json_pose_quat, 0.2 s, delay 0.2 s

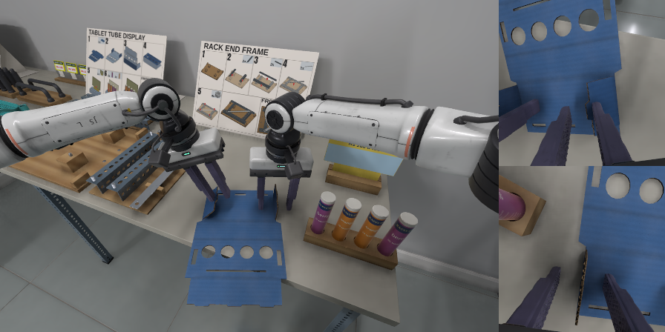R 523 35 15, 0 0 -100, -20 98 0, 60. L 493 172 53, 7 -30 -95, -20 93 -31, 30. Base. Camera 150 18 472, 73 16 -67, 22 -98 0
{"right": {"position": [0.523, 0.035, 0.015], "rotation": [0.002, -0.100, 0.995, 0.002], "gripper": 0.060}, "left": {"position": [0.493, 0.172, 0.053], "rotation": [0.020, -0.105, 0.982, -0.157], "gripper": 0.030}, "base": [0.000, 0.000, 0.000]}

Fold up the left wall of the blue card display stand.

{"right": {"position": [0.521, 0.037, 0.005], "rotation": [0.000, -0.101, 0.995, -0.004]}, "left": {"position": [0.495, 0.164, 0.030], "rotation": [0.019, -0.105, 0.979, -0.174]}}
